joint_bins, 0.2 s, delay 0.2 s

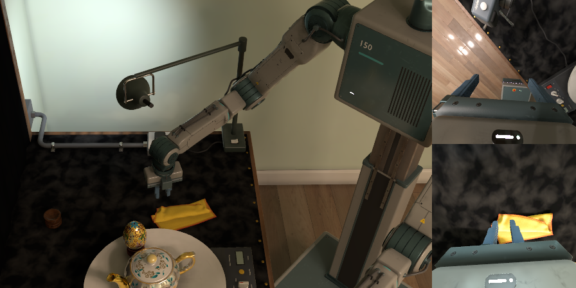R joints 2 31 85 25 -90 -63, 451 -499 83, -5 -9 -99, -87 49 0, 25. L joints 43 0 59 0 -102 0, 724 239 236, 0 0 -100, 0 -100 0, 110. Torso joints 937. Camera 1374 432 1543, -57 -45 -69, -66 75 6

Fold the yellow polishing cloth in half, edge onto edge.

128 126 115 132 142 132 59 128 128 128 128 128 128 255 128
